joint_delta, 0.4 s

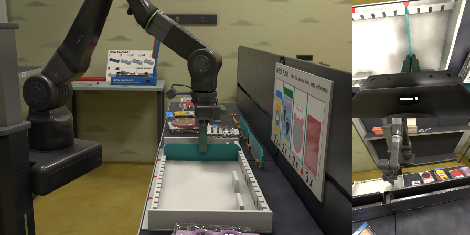R joints 85 43 80 0 57 -17, 43 -537 40, 0 0 -100, 93 37 0, 3. Torso joints 479. Base. Camera -909 -870 342, 90 39 -22, 40 -92 0

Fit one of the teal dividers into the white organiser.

R502508500500493498501 B500500500
